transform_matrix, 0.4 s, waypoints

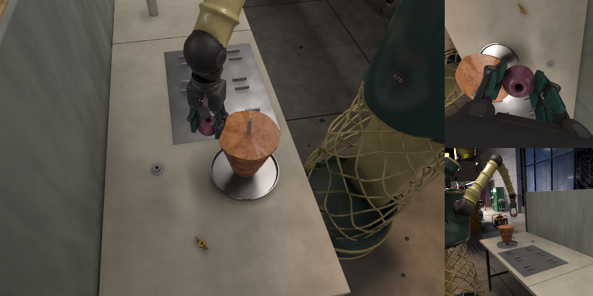R 723 -139 341, 1 0 -100, 68 -74 1, 53. Base. Camera 939 328 966, -28 -50 -82, -87 49 0
matrix: 0.736 0.677 0.014 0.723 0.677 -0.736 -0.002 -0.139 0.009 0.011 -1.000 0.341; gripper: 0.053
base: 0.000 0.000 0.000

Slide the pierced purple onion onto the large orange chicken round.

matrix: 0.786 0.618 0.003 0.588 0.618 -0.786 0.003 -0.134 0.004 -0.001 -1.000 0.339; gripper: 0.040
